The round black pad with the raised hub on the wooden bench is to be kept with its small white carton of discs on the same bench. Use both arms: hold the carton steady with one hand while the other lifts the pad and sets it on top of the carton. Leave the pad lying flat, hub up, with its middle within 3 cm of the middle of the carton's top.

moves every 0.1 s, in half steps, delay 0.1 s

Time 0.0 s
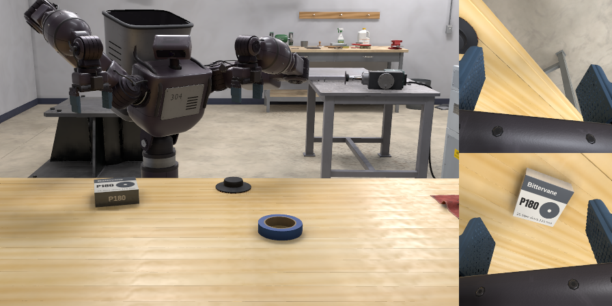C514 R399563652501600501571499570094e345497716 L516565712502600499571499570094e566548776

hold
R500502498500498500500
R501504494500494500500e489514488
R501508485500484500500e480530474
R501514477500476500500e475542463
R501518469500468500500e476550456
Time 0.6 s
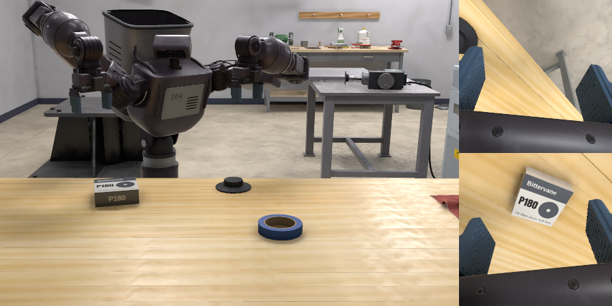C514 R399563651501600501567499574094e343500714 L516565712502600499571499570094e566548776

R503520467500464500500e483546455
R503522467500462500500
R503520467500462500500
R505520466500462500500
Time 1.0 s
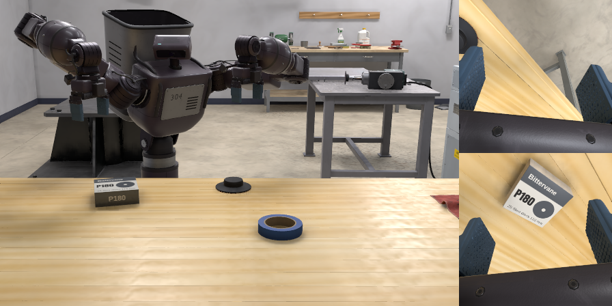C514 R399567645501600501547499588094e339509705 L516565712502600499571499570094e566548776

R506520464500462500500
R504522464500462500500
R500522465498462500500
R498522466498464500500
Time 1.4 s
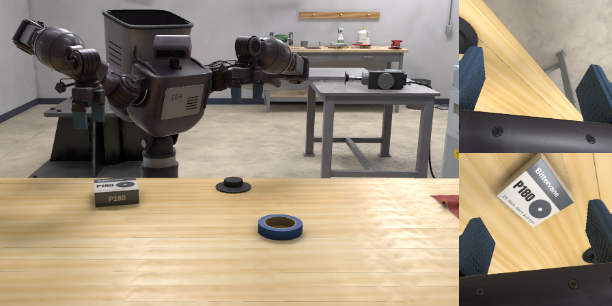C514 R400572638501600502522498598094e340514698 L516565712502600500571499570094e566548776

R500522465500464500500
R502522463500462500500
R504522462500462500500
R502520465500462500500
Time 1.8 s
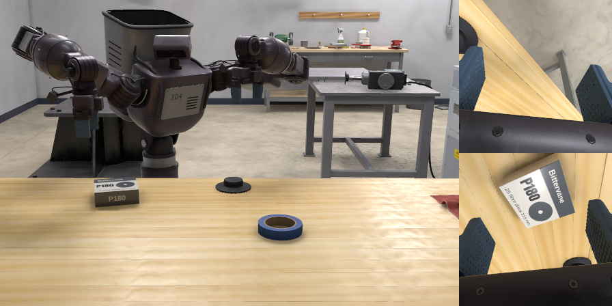C514 R399576630500600502495498600094e341519692 L516565712502600499571499570094e566548776

R501522467500462500500
R501522467498462500500
R502522465498462500500
R504522464500462500500
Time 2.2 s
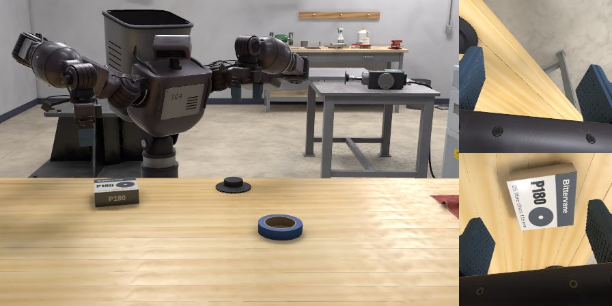C514 R399581623500600501468499595094e343523686 L516565712502600499571499570094e566548776

R504522462500462500500
R502522465500462500500
R503522467500462500500
R503524469498462500500
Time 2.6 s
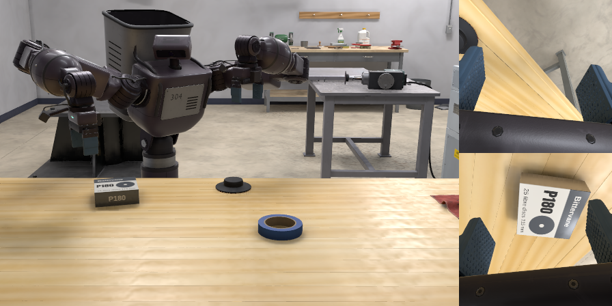C514 R400585616499600501443498582094e346529680 L516565712502600499571499570094e566548776

R503524467498462500500
R503526470500464500500
R502526475500464500500
R503536477500468500500
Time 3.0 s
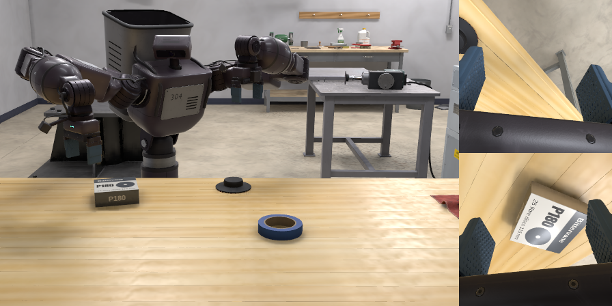C514 R400590609499600501423499564094e348534675 L516565712502600499571499570094e566548776

R503550477500478500500
R504554481
R502546489498498500500
R499526496498500500500
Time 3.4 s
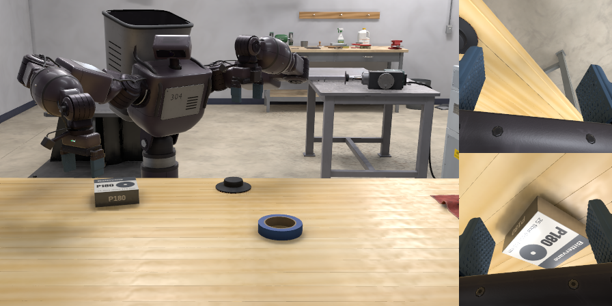C514 R400599604499600501414498551094e351539671 L516565712502600499571499570094e566548776

hold
hold
hold
R503510503
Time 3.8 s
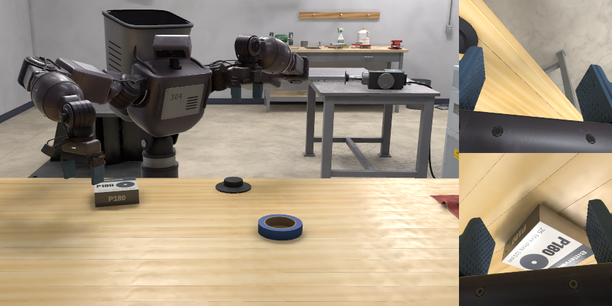C514 R400602604499600501414499551094e351540671 L516565712502600499571499570094e566548776

R505520505
R507538511
R509554514
R510564518
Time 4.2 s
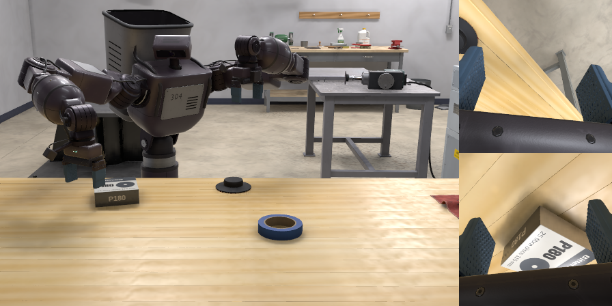C514 R401606605499600501414499551094e351541670 L516565712502600499571499570094e566548776

R510562518
R507548515
R506528509
R503512503
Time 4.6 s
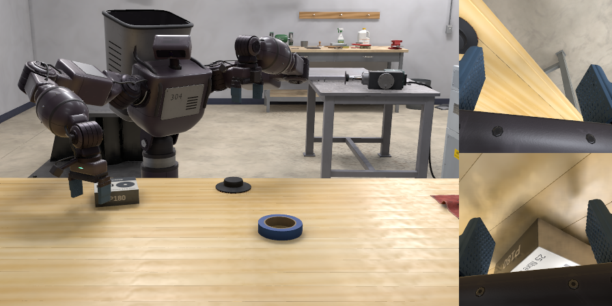C514 R403619608499600501414498551094e352544669 L516565712502600500571499570094e566548776

R500504502500498500500
hold
hold
R506500509 L493506495498504500490e498496498
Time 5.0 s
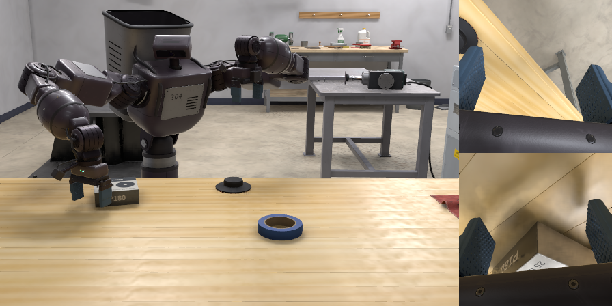C514 R403620609499600501413499550094e352545669 L516565712502600499571499570094e566548776

R513500522 L481512490496510499486e495490495
R523500536500498500500 L465522481494520499500e489478488
R529500547 L453532474491528498485e483484479
R538498549 L443538468489534498500
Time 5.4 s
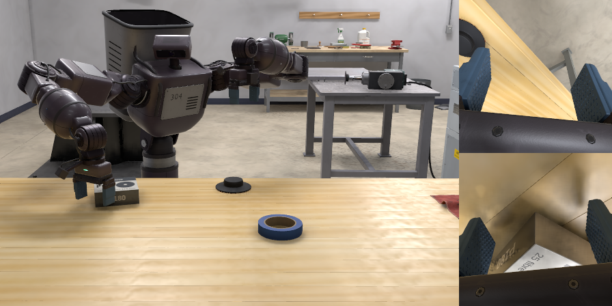C514 R406620613498600501413498550094e351544670 L513568710502600497576500565080e565546775

R542498548 L439542465487538499496
R556500555 L436544463487540499500
R568500564 L436544463487538499495
R573500569 L434542464487538499500
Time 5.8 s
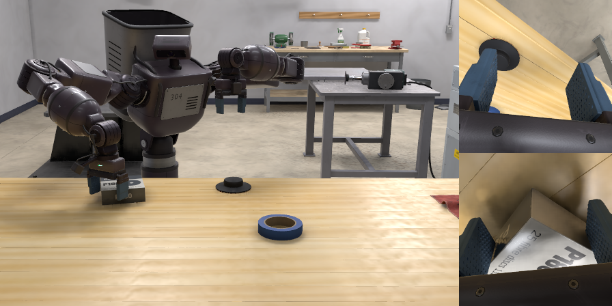C514 R414620623499600500413499549094e351543670 L501576703502599488590503543071e560548768

R569498568 L432542464487538499496
R559498562 L430542465487538499500
R546498549 L432542464487538499495
R524492525 L434542464487538499500
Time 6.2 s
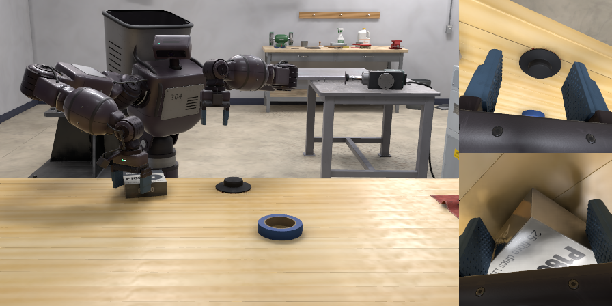C514 R428620637498600500413499549094e354546667 L487585696499598480598505517062e553554759

R509478502 L434542464485538499496
R501452485 L435542466485538499500
R508434480 L435542466487538499500
R542444486 L437542465487538499500
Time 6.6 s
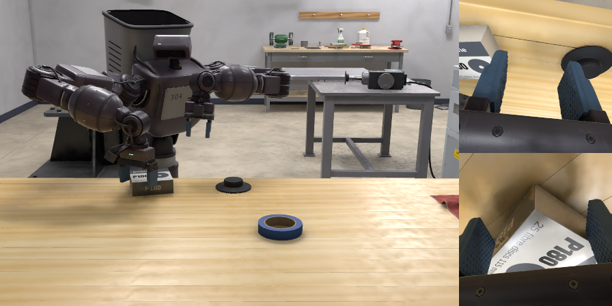C514 R431615639499600500413499549094e355546667 L474594688493596472599504489053e545559752

R580468500e553540461 L437544467487538499500
R605490511e571552453 L441542468487536499500
R612498515 L446536469489532498503
R609498518 L456518477492524500500
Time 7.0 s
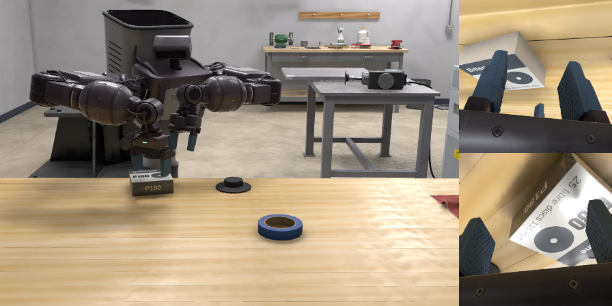C514 R445607638498600501413498549094e364552661 L462604681486593467593501463053e536565747

R605508521500502500500 L469516489494516501500
R612510515 L492510492496508501496
R613504517
R609496520
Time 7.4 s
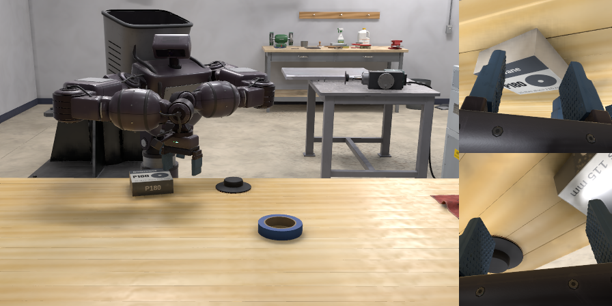C514 R468608641498600501413498550094e383563653 L456607677482592465587499451056e531567745

R607500520 L498498500500500500506
R603506517
R589508514
R564502512
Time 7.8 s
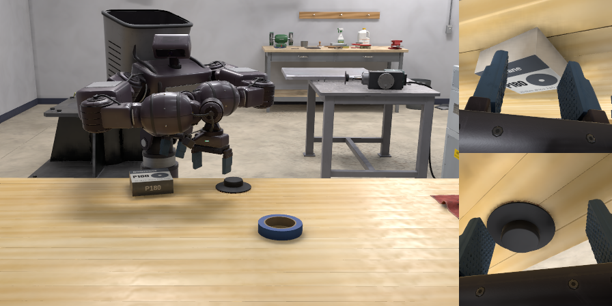C514 R490608645498600501413498550094e405569651 L456607677482592465587499451052e531567745

R539500509
R517502504
L500500500
hold
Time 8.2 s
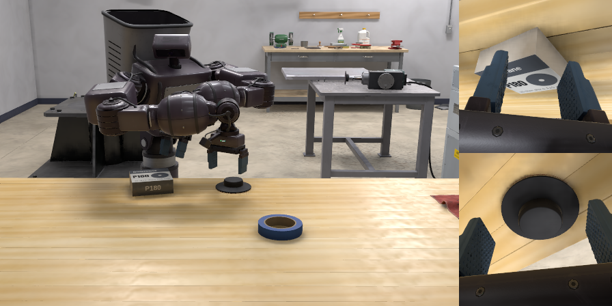C514 R499609647498600501413498550094e414571652 L455607678482592465587499451052e531567745

hold
L500500500
hold
L500502498498500500500
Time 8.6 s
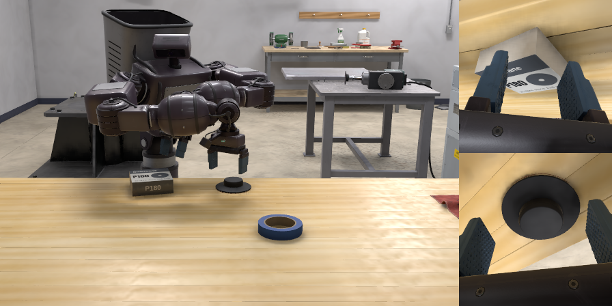C514 R499609647499600501413499550094e414571652 L456607678482592465587499451052e531566745

L497502495495500503500
L493506487489500507500
L487512478482502512500
L484516473475504514497
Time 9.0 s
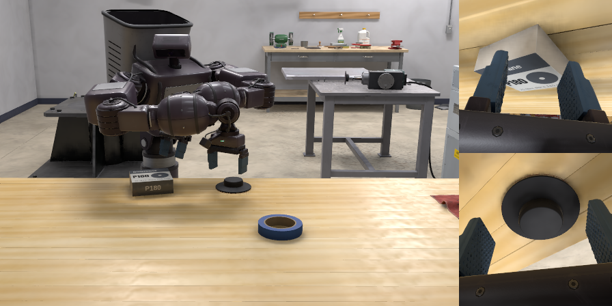C514 R499609647499600501413499550094e414571652 L455607676480590461587499451052e531568745

L483518471471504517509
L485518473473502516500
Re501492496 L488524476480502513497
L490526482489502507500
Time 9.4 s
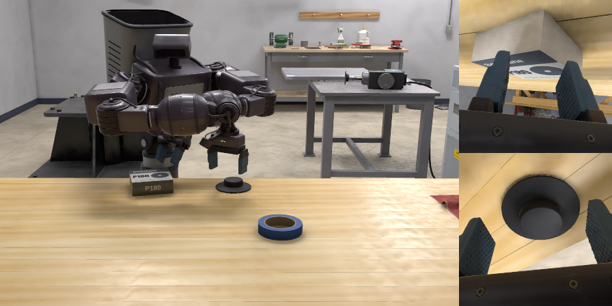C514 R499609647499600501413499550094e414571652 L452611671470579447586499449049e532575747

L493528487
L496520493
R500498500 L498510498500500500497
hold
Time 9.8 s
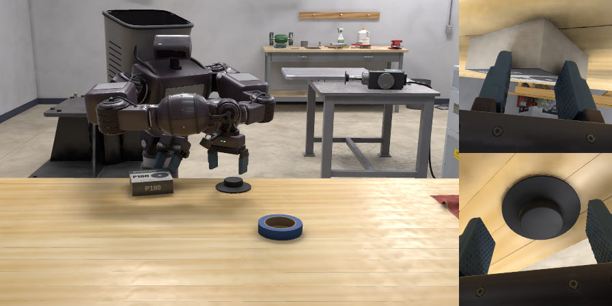C514 R499608647499600501413499550094e414570651 L450616668467575443586499448046e531580747

L500508498500500500497
hold
hold
hold
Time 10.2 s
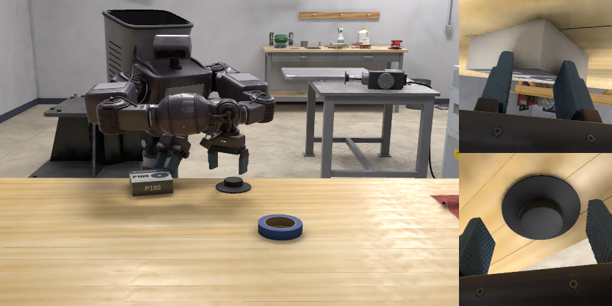C514 R499609648499600501413498550094e414570651 L450616668466575442586499448043e531580747

hold
hold
hold
hold
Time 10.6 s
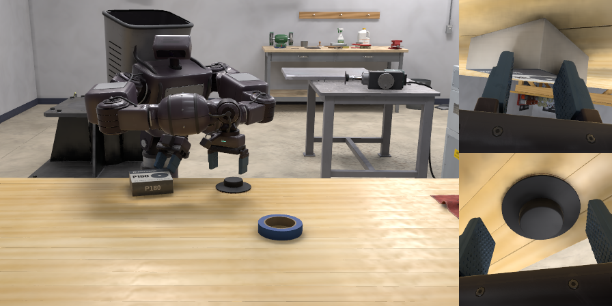C514 R499609647499600501413498550094e414570651 L450616668466575442586499448043e531580747

hold
hold
hold
hold
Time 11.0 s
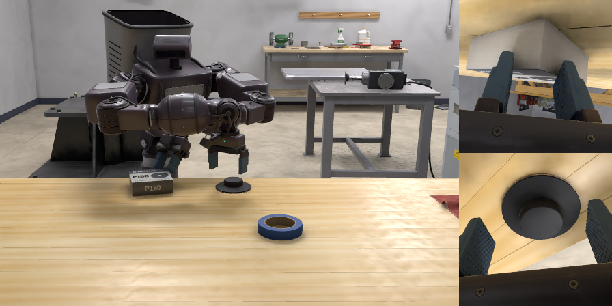C514 R499609647499600501413499550094e414570651 L450616668466575442586499448043e531580747

hold
R504506507
R508514517
R515530531
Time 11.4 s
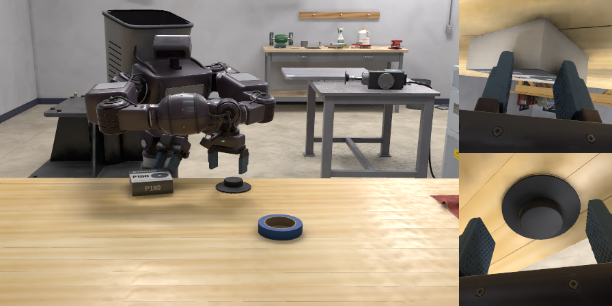C514 R500609648499600501414499550094e414570651 L450616668466575442586499448043e531580747

R517540537
R514546534
R508542519
R506536509
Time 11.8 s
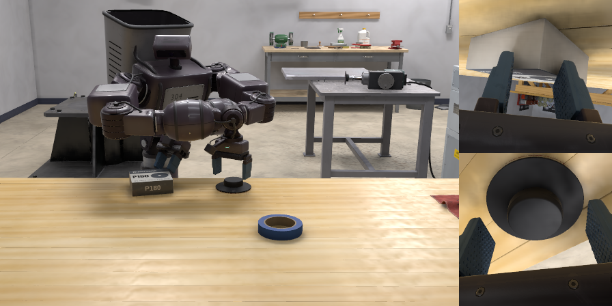C514 R502616655498600501414498550094e417574652 L450616668466575442586499448042e531580747

R502530502
R502518500
hold
hold
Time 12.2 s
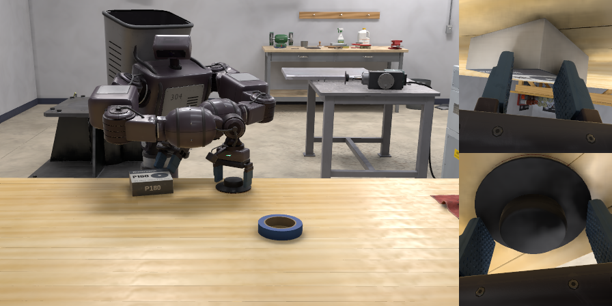C514 R503622656499600501413498550094e418577653 L450616668466575442586499448042e531580747

R500500498500502500460
R500500498500502500460
R500500498500500500460
hold
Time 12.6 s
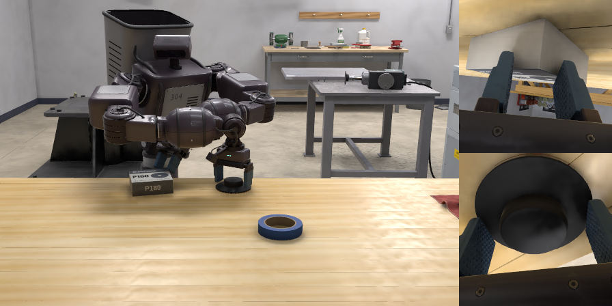C514 R503622656499600501414499551094e418577653 L450616668466575442586499448042e531580747

hold
R500500500500500500460
R500500500500500500460
R500502500500500500490
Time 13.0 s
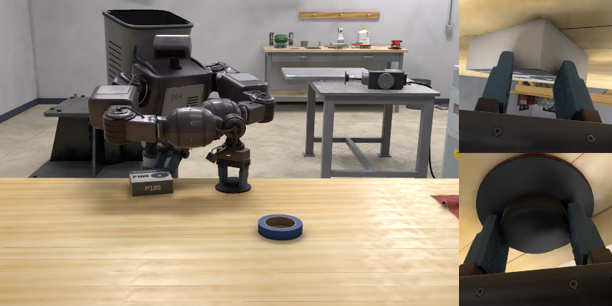C514 R503622656499600500414499551059e418577653 L450616668466575442586499448042e531580747

R500500498500500500490
R500492498500500500490
R500482498
R500460498
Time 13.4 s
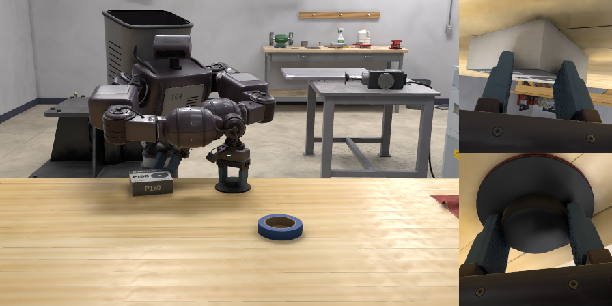C514 R503622656499600501414499551059e418577653 L450616668466575442586499448042e531580747

R500444498
R500434500
R498438502
R500452500
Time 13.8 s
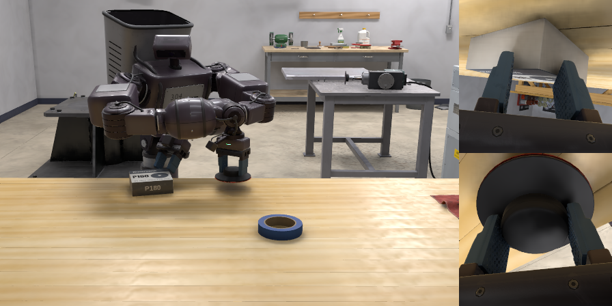C514 R503611656499600500414499551059e418573652 L450616668466575442586499448042e531580747

R502468498
hold
R500496498
hold
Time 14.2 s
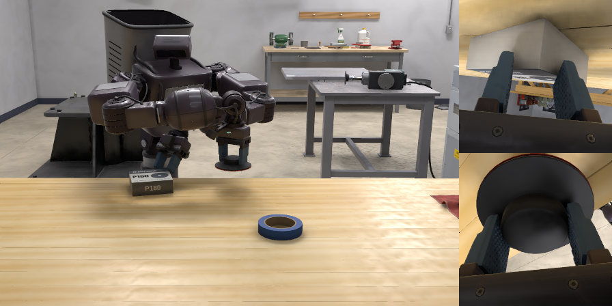C514 R503604656499600500414499551059e418569652 L450616668466575442586499448042e531580747

hold
hold
hold
hold
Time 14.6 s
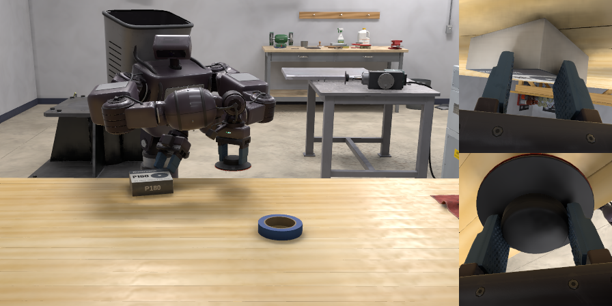C514 R503604656499600500414499551059e418569652 L450616668466575442586499448042e531580747

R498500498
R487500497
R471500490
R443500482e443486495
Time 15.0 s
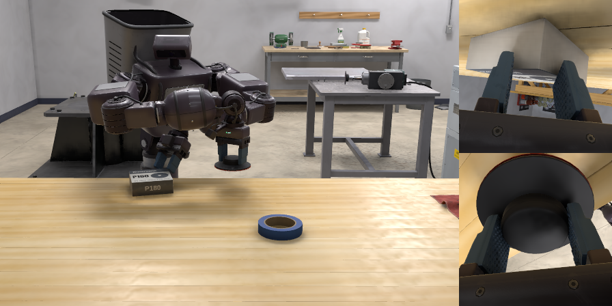C514 R502604656499600500414499550059e417569652 L450616668466575442586499448042e531580747

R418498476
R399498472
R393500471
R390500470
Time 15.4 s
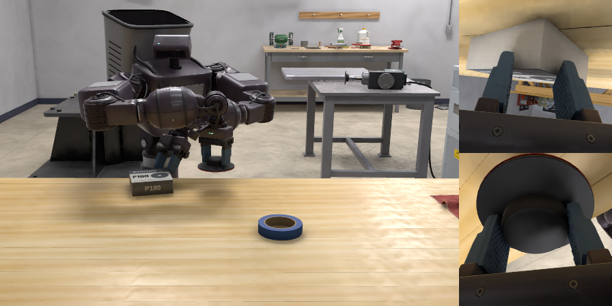C514 R487604651499600500414499550059e402566651 L450616668466575442586499448042e531580747

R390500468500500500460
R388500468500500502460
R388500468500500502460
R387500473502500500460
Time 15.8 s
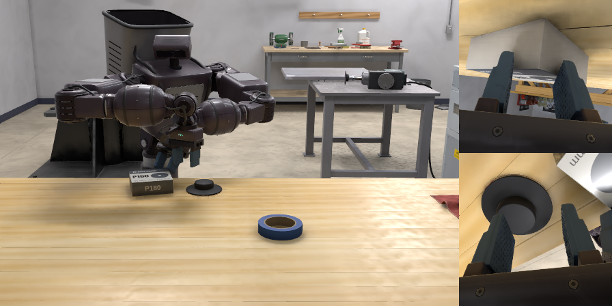C514 R465604645499600500414499551044e380560654 L450616668466575442586499448042e531580747

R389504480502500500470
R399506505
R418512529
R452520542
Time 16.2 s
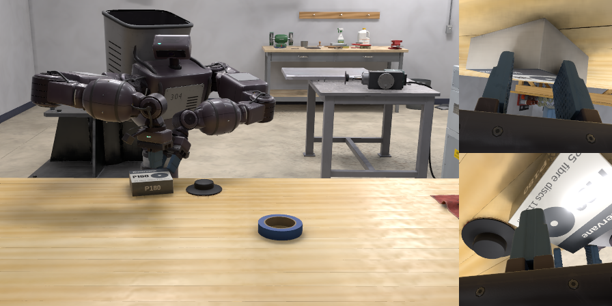C514 R442604642499600501414499550000e360549663 L450616668466575442586499448042e531580747

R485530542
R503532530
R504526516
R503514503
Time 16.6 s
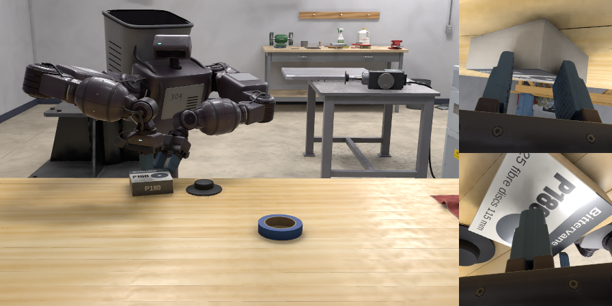C514 R437609650499600501414499551000e355545667 L450616668466575442586499448042e531580747

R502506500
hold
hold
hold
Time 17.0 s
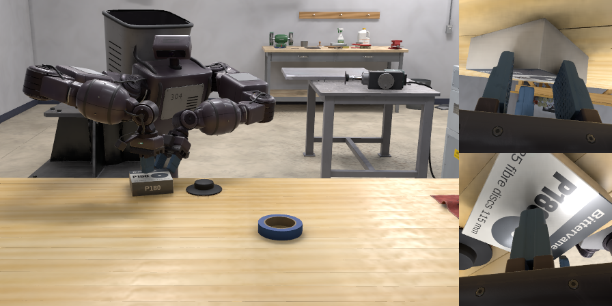C514 R437611651499600501414499551000e356546666 L450616668466575442586499448042e531580747

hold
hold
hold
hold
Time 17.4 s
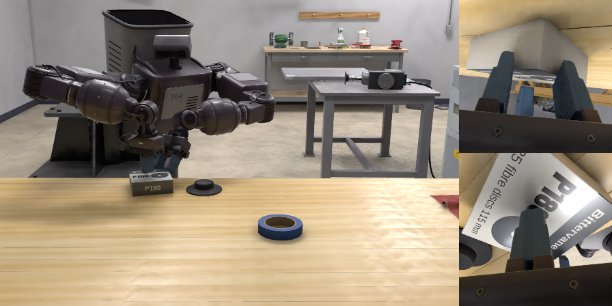C514 R437611651499600501414499551000e356546666 L450616668466575442586499448042e531580747

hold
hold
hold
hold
